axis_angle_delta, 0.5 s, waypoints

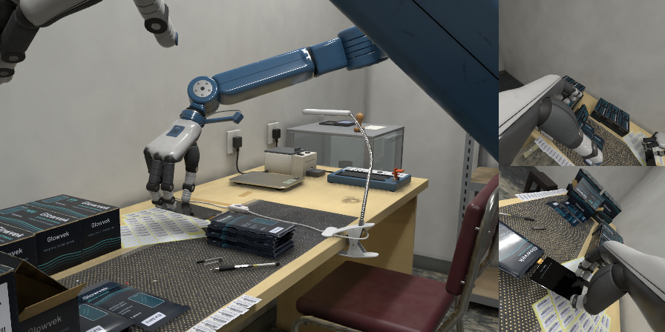R 742 -623 76, 5 -3 -100, 70 72 1, 48, tips 19 27 177, 34 94 178, 9 98 179, -14 61 79, -31 59 72. L 859 19 431, -4 -80 -60, -100 1 5, 136, tips 21 15 175, 30 -148 177, 6 -149 178, -18 -150 173, -40 -147 146. Camera 798 593 404, -19 -96 -20, -98 19 0

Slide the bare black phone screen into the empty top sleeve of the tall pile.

right position: -0.6 0.8 0.0; rotation: 0.12 0.20 -0.97 0.5; gripper: 3.3; thumb: 0.5 2.9 -0.6; index: -0.2 -1.3 -0.4; middle: -0.1 -1.5 -0.5; ring: 0.0 0.0 0.0; little: 0.1 0.0 0.0
left position: 0.0 0.0 0.0
